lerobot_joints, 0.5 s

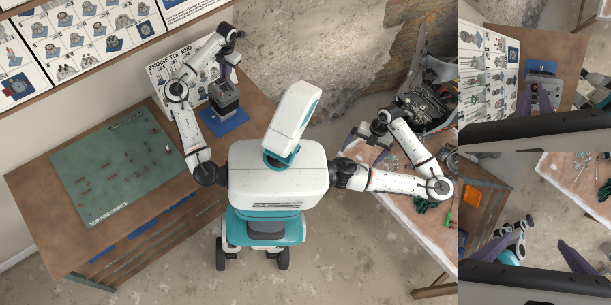R joints 73 109 -56 135 -63 105 -119, 196 -388 179, -18 10 -98, -50 -87 0, 128. L joints 112 24 -96 65 -73 101 1, 553 170 258, 0 0 -100, -64 -77 0, 17. Torso joints 400. Base. Camera -430 190 1465, 45 -2 -89, -1 -100 2
{"right_j1.pos": 73.3, "right_j2.pos": 108.5, "right_j3.pos": -55.8, "right_j4.pos": 134.6, "right_j5.pos": -62.8, "right_j6.pos": 105.1, "right_j7.pos": -118.9, "right_grip.pos": 100, "left_j1.pos": 112.1, "left_j2.pos": 24.1, "left_j3.pos": -96.0, "left_j4.pos": 64.9, "left_j5.pos": -73.0, "left_j6.pos": 101.4, "left_j7.pos": 1.5, "left_grip.pos": 13, "t1.pos": 399.8, "forward.pos": 0.0, "left.pos": 0.0, "turn_left.pos": 0.0}

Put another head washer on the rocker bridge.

{"right_j1.pos": 73.3, "right_j2.pos": 108.6, "right_j3.pos": -55.8, "right_j4.pos": 134.6, "right_j5.pos": -62.8, "right_j6.pos": 105.0, "right_j7.pos": -119.0, "right_grip.pos": 100, "left_j1.pos": 113.0, "left_j2.pos": 23.5, "left_j3.pos": -95.6, "left_j4.pos": 63.6, "left_j5.pos": -72.6, "left_j6.pos": 102.6, "left_j7.pos": 1.0, "left_grip.pos": 25, "t1.pos": 399.9, "forward.pos": 0.0, "left.pos": 0.0, "turn_left.pos": 0.0}
